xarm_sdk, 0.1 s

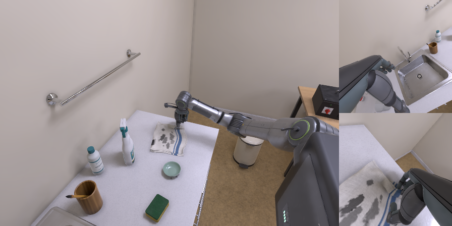R 631 -607 27, -5 31 -95, 33 -89 -31, 28, tips 20 24 128, 20 87 130, 8 52 89, -12 48 79, -25 46 71. L 443 405 512, 0 0 -100, -100 0 0, 114, tips 18 13 147, 25 -124 148, 5 -124 149, -15 -125 145, -33 -123 122. Camera 334 266 822, 30 -75 -59, -93 -37 -1
right.set_servo_cartesian([631.3, -606.9, 26.6, -162.1, -3.0, 19.1])
right.set_gripper_position(206)
right.move_thumb(19.6, 23.9, 128.0)
right.move_index(19.6, 87.3, 129.7)
right.move_middle(7.7, 51.6, 88.6)
right.move_ring(-11.7, 47.7, 78.7)
right.move_little(-25.2, 46.3, 70.6)
left.set_servo_cartesian([443.2, 405.5, 511.8, 179.9, 0.1, -90.0])
left.set_gripper_position(850)
left.move_thumb(17.9, 12.6, 147.0)
left.move_index(25.1, -124.1, 148.4)
left.move_middle(4.8, -124.5, 149.1)
left.move_ring(-14.9, -125.1, 144.7)
left.move_little(-33.4, -123.0, 122.4)

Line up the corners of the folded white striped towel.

right.set_servo_cartesian([633.5, -617.2, 28.4, -162.1, -3.0, 19.1])
right.move_thumb(19.1, 24.3, 127.6)
right.move_index(19.2, 87.8, 130.1)
right.move_middle(7.7, 51.6, 88.7)
right.move_ring(-11.8, 48.2, 78.2)
right.move_little(-24.9, 46.2, 70.5)
left.set_servo_cartesian([443.0, 405.3, 511.9, 179.9, 0.1, -90.0])
